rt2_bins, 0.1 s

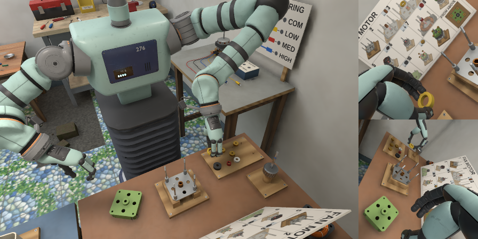R 409 -249 202, 0 0 -100, 49 87 0, 30, tips 13 18 104, 20 61 105, 5 61 105. L 446 122 137, -1 0 -100, -99 15 1, 20, tips 13 -23 104, 20 -57 105, 6 -55 105. Base. Camera 820 -140 664, -69 29 -66, 43 90 -5

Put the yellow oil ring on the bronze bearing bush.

0 128 128 128 128 128 128 158 128 128 128 128 128 128 128 128 128 130 112 130 128 128 128 238 128 128 128 128 128 128 128 128 128 128 128 128
